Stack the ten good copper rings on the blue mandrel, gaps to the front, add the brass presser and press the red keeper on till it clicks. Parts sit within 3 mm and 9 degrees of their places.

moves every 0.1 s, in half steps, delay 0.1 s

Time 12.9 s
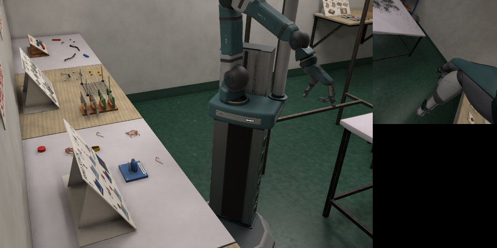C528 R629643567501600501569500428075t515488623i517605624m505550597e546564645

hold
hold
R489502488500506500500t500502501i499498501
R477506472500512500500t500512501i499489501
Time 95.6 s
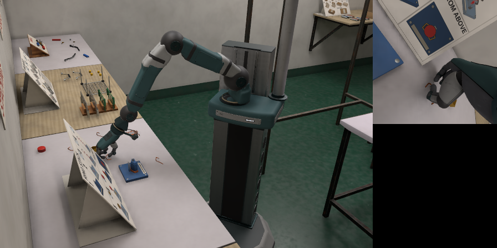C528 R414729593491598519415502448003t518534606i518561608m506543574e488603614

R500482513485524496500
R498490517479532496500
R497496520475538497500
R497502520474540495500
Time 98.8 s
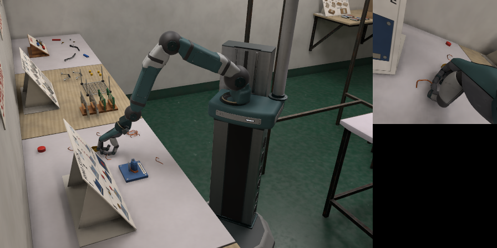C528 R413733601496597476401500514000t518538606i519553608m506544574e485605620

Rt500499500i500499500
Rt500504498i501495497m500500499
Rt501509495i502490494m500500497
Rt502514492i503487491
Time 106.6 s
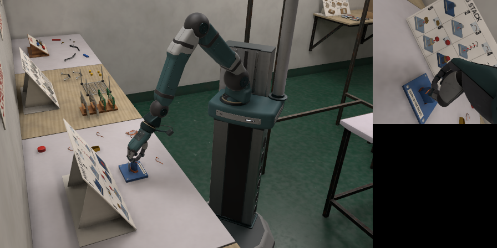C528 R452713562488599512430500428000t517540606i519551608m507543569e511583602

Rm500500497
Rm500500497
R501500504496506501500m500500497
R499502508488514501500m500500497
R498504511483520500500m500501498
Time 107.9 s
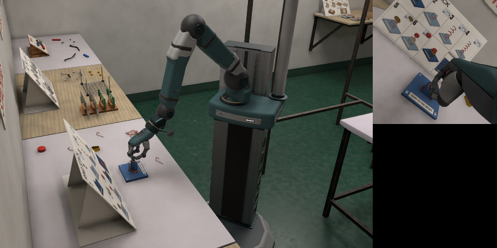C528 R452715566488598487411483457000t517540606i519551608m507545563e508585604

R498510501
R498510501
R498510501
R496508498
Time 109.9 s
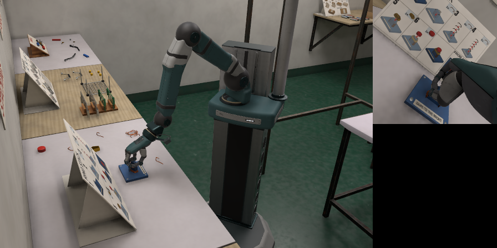C528 R449721561488598484411482457000t518541606i520550607m507545563e503591599

R506482491t501500498i500502498m500499505
R511468492500498500500t500494501i499509501m500497508
R515462494500498500500t500493501i499509501m500499508
R515464496500498500500
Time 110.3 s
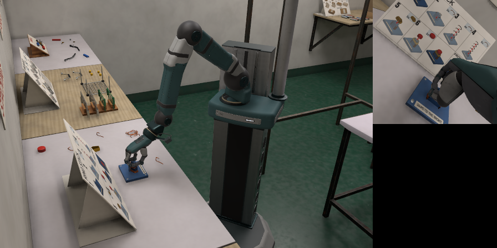C528 R450718560488598484412483456000t518540605i519553606m507544567e505589600

R512472499500498500500m499501503
R507484500m499500502
Rm500500502
hold
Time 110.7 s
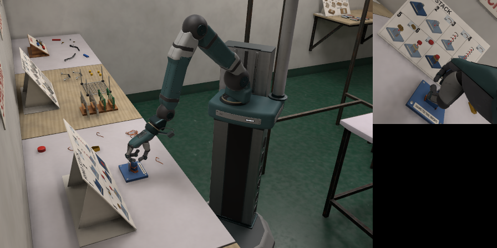C528 R453713559488598484412482455003t518534606i518560607m506543573e510585602

hold
hold
R500496500504496502500t500505500i500495500
R498492501508490507500
R500492503513484510500
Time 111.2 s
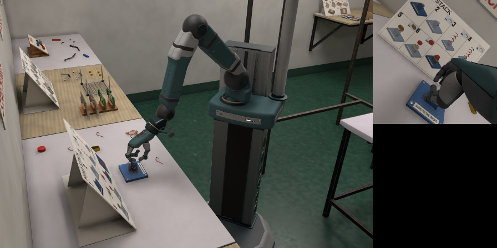C528 R453712559488598485413482454002t518535606i518559608m506543574e510584602

R501496504518480514500i501495500
R501500504523474518500
R501504504526470521500t500497500i500499500
R499504506527466522500t500502498i500496498m500500499
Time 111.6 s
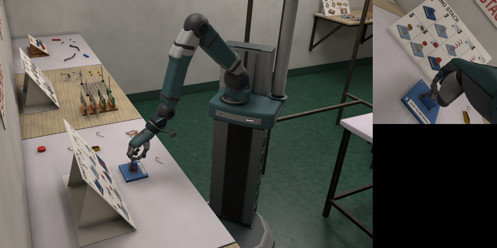C528 R452711561480598494422481440000t518539606i519553608m507543574e511583602

R500504507530466523500t501508495i501492495m500500497
R500504507530466523500t502514492i503488492
R502504506527468522500t502513493i503488493m500500497
R501504504524472519500t502513493m500500497
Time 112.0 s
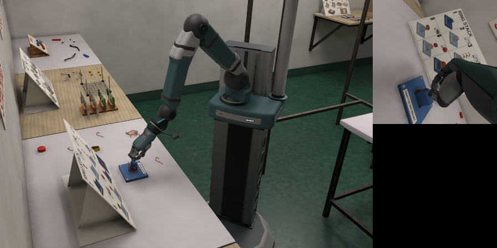C528 R452712562464593508442485420000t518540605i520550606m507543572e511584601

R501504504520476517500t502513492m500500497
R500506503515482514500t502515492i503488492m500500497
R501510502512488509500m500500497
R501520502506494505500t502515491m500500497
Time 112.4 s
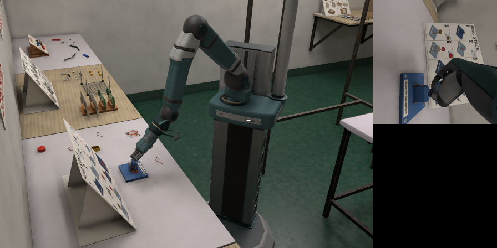C528 R451713564451586514459491409000t518540606i519550607m507544568e510585600

R501528502m500500497
R500532500500500500500m500500497
R500532500m500501498
R500524500m500501498
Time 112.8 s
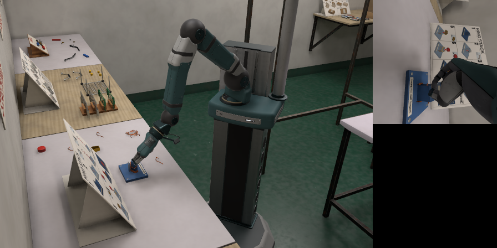C528 R451718564449585515462493408000t517540606i519550607m507544565e507589598

R500518500
R497518500
R497518500
R497516500
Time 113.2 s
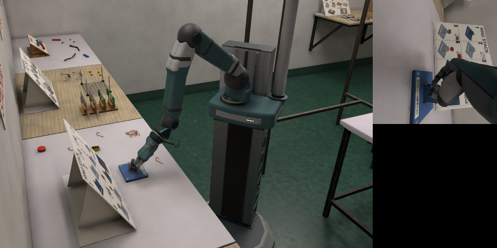C528 R452722564449585515462493408000t518540606i519550607m507545563e505592596

R497520500
R497526500
R496526498
R498500494t502510494i502493494m500500502
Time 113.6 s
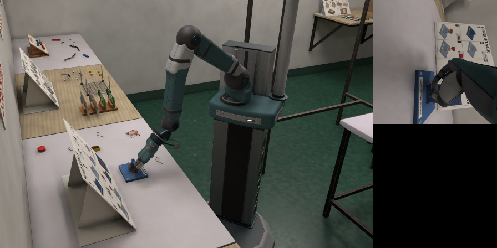C528 R452725564449585515462493408000t517540606i519550607m507545563e503594595

R501482492500498500500t501501498i500502499m499499507
R503470488t500494501i499509501
R506460488500498500500i499509501m500499509
R507454490500498500500
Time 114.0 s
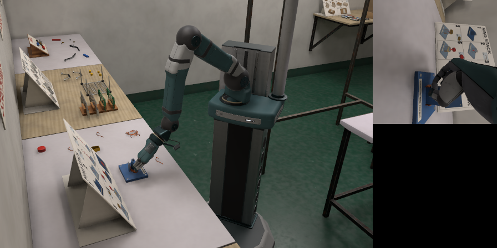C528 R452723562449585514463493408000t518540605i519553607m506544568e505593595

R506454491500498500500m500500503
R502462493500498500500t500499500m500501501
R501472494
R500484497m500500501
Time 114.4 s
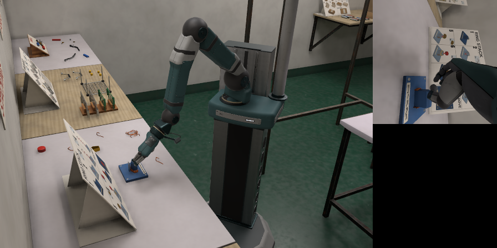C528 R453714561449585514464493407002t517535607i518560608m506543574e510586598

R502494499
hold
hold
R498500501
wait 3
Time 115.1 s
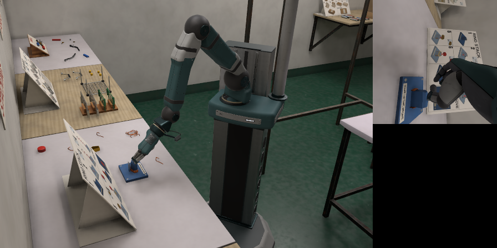C528 R453712560449585513464493407003t517534607i518560608m506543574e512584599

R497486502
R492472506497504502500
R479470516490510503500
R467476525485518504500
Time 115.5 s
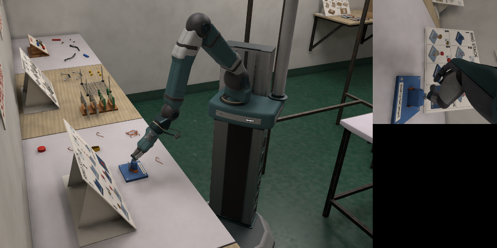C528 R452708561448584513463491408003t517534607i518560608m506543574e513583600

R448484534479524506500
R439490541474526509500
R435494547473528511500
R432496549473528511500
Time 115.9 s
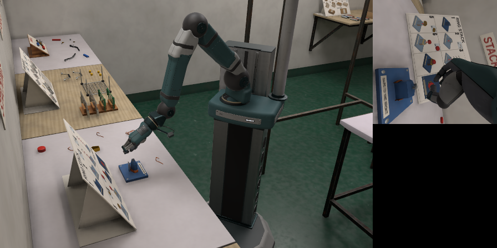C528 R441705568446584509448475418003t517534607i518560608m506543574e510583604

R426496551473528511500
R421500555472530506500
R416508558473530501500
R413514564474530495500
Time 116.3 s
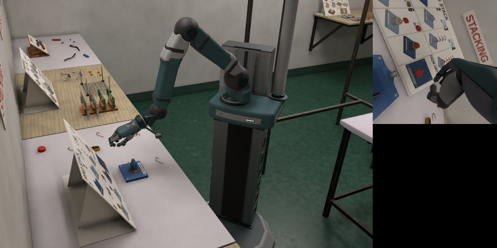C528 R426705578443582504435458437003t517534607i518560608m506543574e502589608

R408518564476530491500
R408520564476530488500
R411524562477530482500
R415528560479528478500
